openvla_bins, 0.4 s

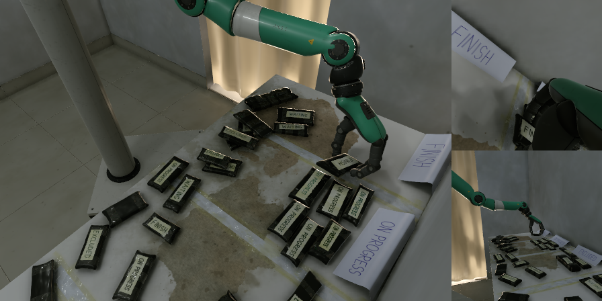R 303 22 773, -15 74 66, 60 60 -53, 45, tips 21 25 153, 29 91 155, 5 90 154. Camera 654, -6 -68 -73

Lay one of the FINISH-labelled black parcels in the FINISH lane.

128 127 126 128 128 128 65 128 128 128 128 128 128 128 128 128
